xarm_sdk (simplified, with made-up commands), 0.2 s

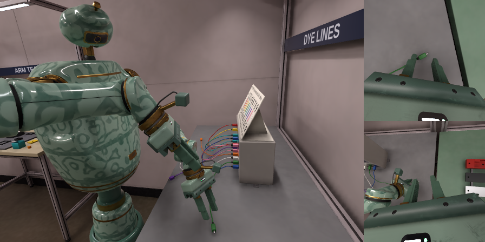R 445 -232 306, 59 17 -79, 26 -97 -1, 30. L 463 -124 68, 36 -22 -90, -48 -88 2, 38. Base. Camera 531 -637 528, -25 93 -28, 97 23 -8
right.set_servo_cartesian([445.1, -231.9, 305.8, -179.3, -37.6, 14.7])
right.set_gripper_position(232)
left.set_servo_cartesian([463.4, -124.3, 68.2, 178.5, -25.2, -27.9])
left.set_gripper_position(294)
base.move(0.0, 0.0, 0.0)

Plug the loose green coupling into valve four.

right.set_servo_cartesian([445.1, -231.7, 305.9, -179.3, -37.5, 14.7])
left.set_servo_cartesian([464.2, -121.2, 62.3, 177.9, -29.1, -36.1])
base.move(0.1, 0.0, 0.0)
